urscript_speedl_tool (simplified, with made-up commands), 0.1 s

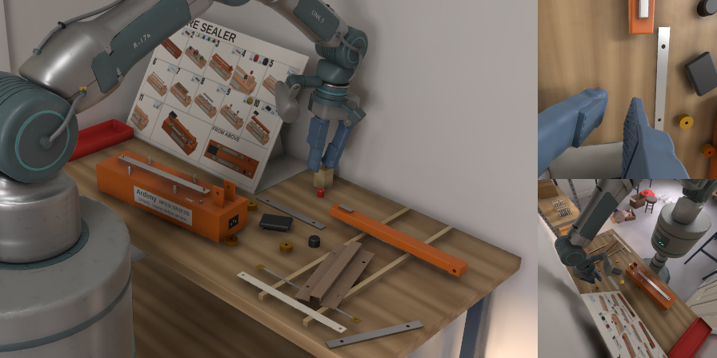R 124 806 1584, -13 99 -7, -86 -15 -48, 21. Base. Camera 895, 2 47 88, 100 -4 0

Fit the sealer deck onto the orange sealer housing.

speedl(in_tool([-0.039, 0.177, -0.071, 0.12, -0.04, -0.31]), a=5)
rq_move(159)
set_base([0.000, 0.000, 0.00])
